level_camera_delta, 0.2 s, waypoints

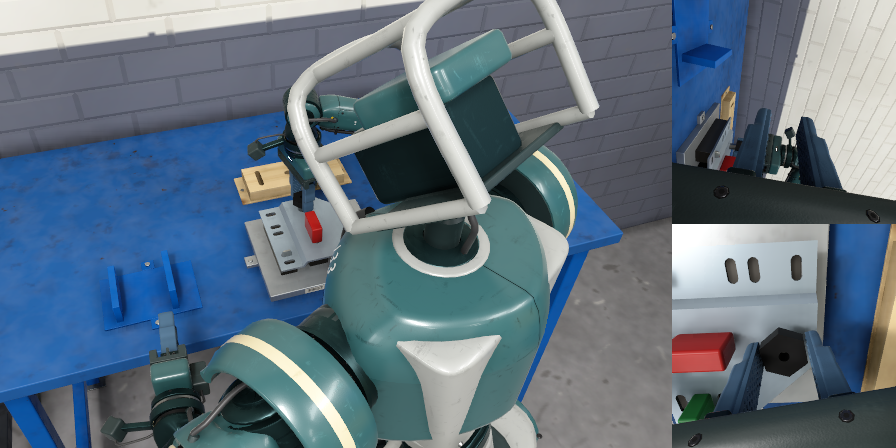R -39 827 922, 0 100 0, -50 0 87, 38. L -217 757 558, -26 -1 96, 1 -100 -1, 24. Base. Camera 920, 2 70 72, 100 -3 0

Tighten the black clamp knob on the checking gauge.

R500499501500499500510 L500500500502501500500 B500500500
